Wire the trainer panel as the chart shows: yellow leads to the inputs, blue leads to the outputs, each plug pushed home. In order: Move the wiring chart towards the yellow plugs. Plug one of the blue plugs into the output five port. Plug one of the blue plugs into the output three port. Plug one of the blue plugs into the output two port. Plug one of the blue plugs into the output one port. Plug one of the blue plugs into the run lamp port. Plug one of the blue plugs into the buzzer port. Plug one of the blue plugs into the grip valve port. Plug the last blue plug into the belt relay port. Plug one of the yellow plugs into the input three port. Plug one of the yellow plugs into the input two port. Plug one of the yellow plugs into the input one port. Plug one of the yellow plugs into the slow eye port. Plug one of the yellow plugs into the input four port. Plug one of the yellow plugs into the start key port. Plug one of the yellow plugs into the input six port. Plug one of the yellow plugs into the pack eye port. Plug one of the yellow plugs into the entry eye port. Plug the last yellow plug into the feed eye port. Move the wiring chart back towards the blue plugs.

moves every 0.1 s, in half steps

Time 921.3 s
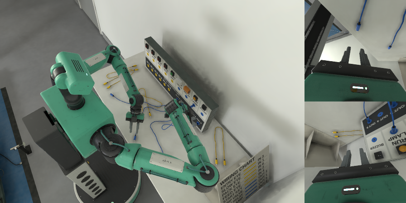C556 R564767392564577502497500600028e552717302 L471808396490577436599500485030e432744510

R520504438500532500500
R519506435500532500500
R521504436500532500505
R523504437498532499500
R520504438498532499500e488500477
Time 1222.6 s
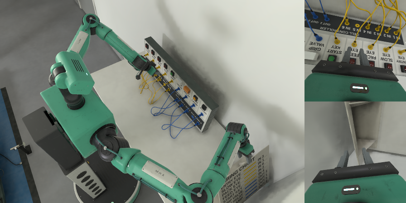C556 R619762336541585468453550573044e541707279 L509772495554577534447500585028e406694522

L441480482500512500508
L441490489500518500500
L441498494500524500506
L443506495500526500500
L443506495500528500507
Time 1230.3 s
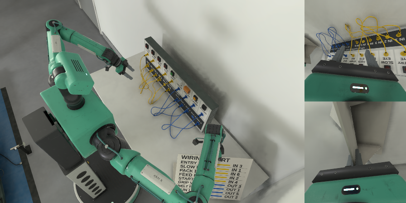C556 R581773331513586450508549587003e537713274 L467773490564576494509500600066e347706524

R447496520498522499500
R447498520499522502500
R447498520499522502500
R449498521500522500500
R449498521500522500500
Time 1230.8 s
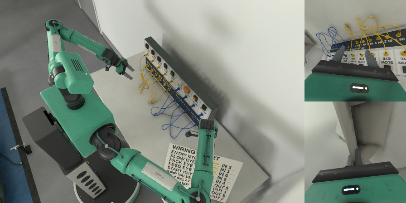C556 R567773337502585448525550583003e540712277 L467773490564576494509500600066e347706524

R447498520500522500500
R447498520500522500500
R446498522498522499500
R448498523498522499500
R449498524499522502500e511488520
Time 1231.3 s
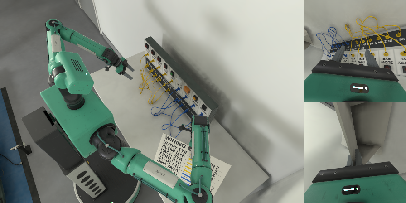C556 R554773343492585448542550576003e542712280 L467773490564576494509500600066e347706524

R452500523499520502500
R453500526500518500500
R454500531500518500500
R457502535500516500500
R457502538500514500500
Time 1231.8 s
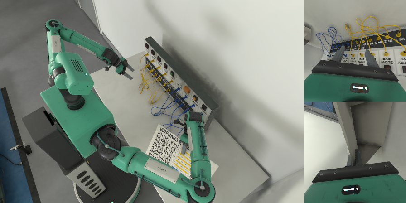C556 R542774350482585451555550567003e545710286 L467773490564576494509500600066e347706524

R459502539500514500500
R459502539500514500500
R457502538500514500500
R459502539500514500500
R459500539499514502500e518488545
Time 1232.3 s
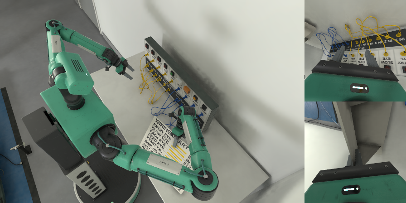C556 R531775361476586454563550559003e549709295 L467773491564576494509500600066e347706524

R459502539499514502500
R459504539500514500500
R459504539500514500500
R459502539500514500500
R460502537500514500500
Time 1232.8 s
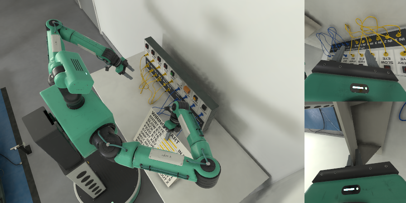C556 R522777371470585457570550551003e553708306 L467773491564576494509500600066e347706524

R462502534500512500500
R468500528500510500500
R474500522500508500500
R482500515499506502500e504494521
R488500509499504502500
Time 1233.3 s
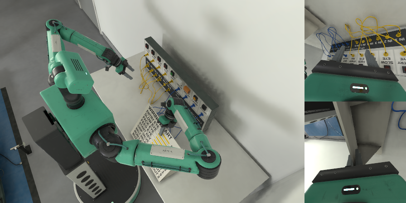C556 R513778379466585460575550544003e555707314 L467773491564576494509500600066e347706524

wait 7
R499498497
hold
hold
hold
hold
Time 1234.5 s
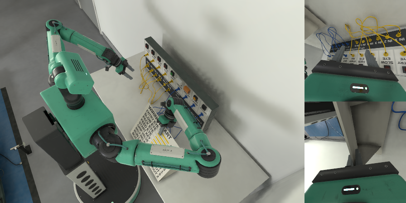C556 R513778379466585460575550543003e555707314 L467773491564576494509500600066e347706524

R502498501
R503500502
R507502504
R508502502
R508502502
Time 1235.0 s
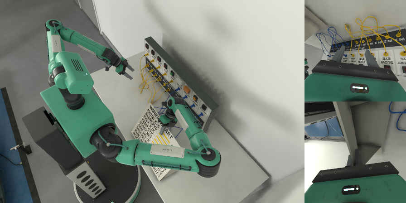C556 R514779380466585460575550543003e555707315 L467773491564576494509500600066e347706524

R507500504
R509500505
R509500505
R509502505
R507500504
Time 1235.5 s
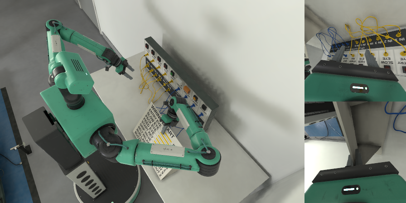C556 R517780382466585460575550543003e555708316 L467773491564576494509500600066e347706524

R507498504
R509498505
R509498505
R509498505
R510498503
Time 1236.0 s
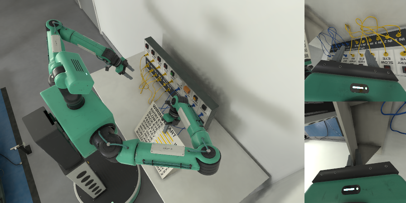C556 R520780384466585460575550543003e556708317 L467773491564576494509500600066e347706524

R510496503
R509496505
R509496505
R509498505
R509498505
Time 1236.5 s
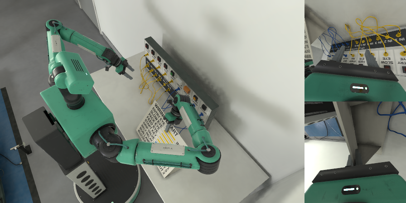C556 R523780385466585460575550543003e556708318 L467773491564576494509500600066e347706524

R510498503
R510498503
R509498505
R507496504
R507496504
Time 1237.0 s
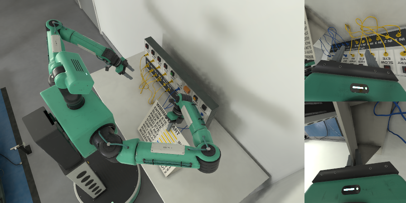C556 R525780387466585460575550543003e556708319 L467773491564576494509500600066e347706524

R509498505
R509498505
R510498503
R510498503
R509498505
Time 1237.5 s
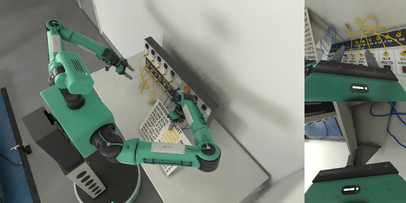C556 R528780388466585460575550543003e556708320 L467773491564576494509500600066e347706524

R509496505
R509496505
R510496503
R510498503
R509498505
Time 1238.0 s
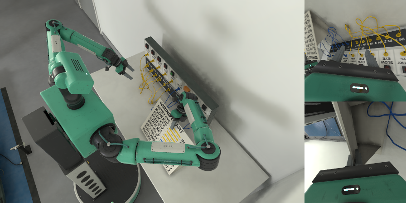C556 R531780390466585460575550543003e556708322 L467773491564576494509500600066e347706524

R509498505e500494512
R509496505
R509496505
R509496505
R510498503
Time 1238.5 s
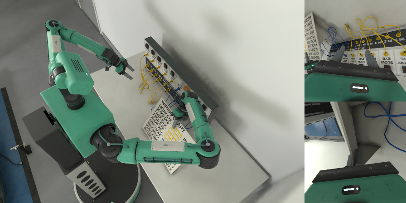C556 R534780392466585460575550543003e556708323 L467773491564576494509500600066e347706524

R510498503
R509498505
R509496505
R509496505
R509496505
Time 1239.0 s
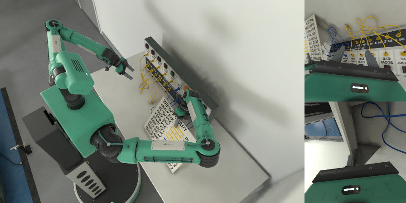C556 R536780393466585460575550543003e556708325 L467773491564576494509500600066e347706524

R507498504
R505498503
R503498502
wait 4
R499498497
R499500497
hold
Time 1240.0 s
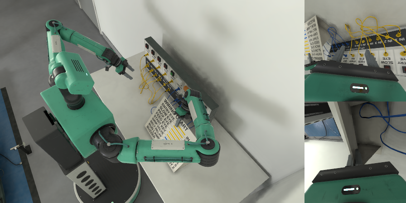C556 R538780394466585460575550543003e557708326 L467773491564576494509500600066e347706524

R498500499
R498498499
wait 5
R498498496500500500540
R498498496500500500540
R498498499500500500540
hold
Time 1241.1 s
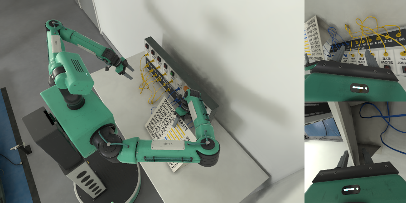C556 R538780394466585460575550543044e557708326 L467773491564576494509500600066e347706524

hold
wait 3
R501494498
R504486500
R511474504
R517462510
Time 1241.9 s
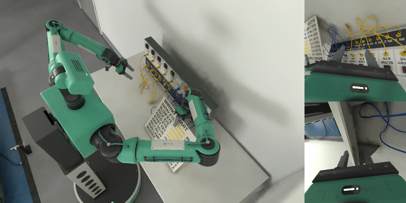C556 R539777395466585460575550543044e556707326 L467773491564576494509500600066e347706524

R523450513
R524444514
R528442512e495468516
R527442509500498500505e492454518
R527448497
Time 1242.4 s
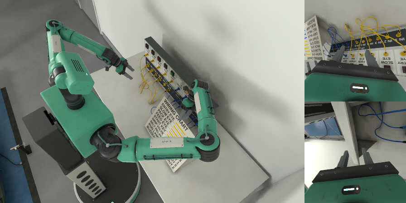C556 R546764398466585460575550543049e555699329 L467773491564576494509500600066e347707524

R526454483500496500500
R527464465500492500500e496484479
R528472451500490500505
R526476443500490500500e489476463
R525478441500490500504e486474460
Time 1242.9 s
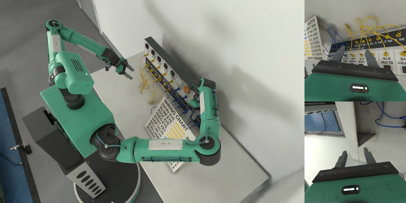C556 R554755389469585458572550548054e553694321 L467773491564576494509500600066e347706524

R525474441500490500500
R524476438500490500504
R527478437500490500500
R526478439498490499503
R523480448498490499500
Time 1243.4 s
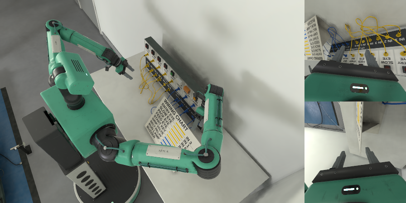C556 R561749373473585456567550555065e550693308 L467773491564576494509500600066e347707524

R518482457500492500500e492494474
R511488469500494500500
R505492480
R502496489498498499500
R499496497500498500504
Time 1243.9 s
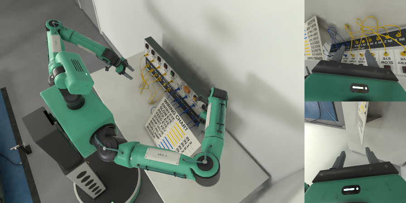C556 R564746366475585454565550558065e549693303 L467773491564576494509500600066e347706524

R498498499
R498498499500500500497
hold
hold
hold
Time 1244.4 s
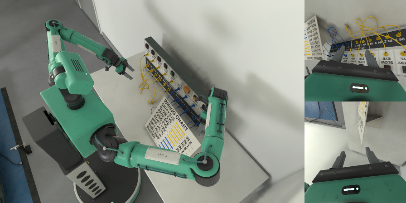C556 R564746366475585454564550558066e549693303 L467773491564576494509500600066e347706524

hold
hold
hold
hold
hold
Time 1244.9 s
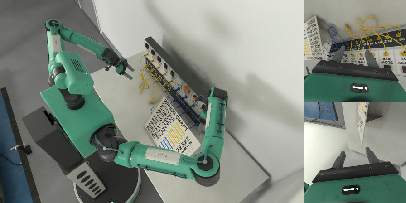C556 R564746366475585454564550558066e549693303 L467773491564576494509500600066e347706524

done
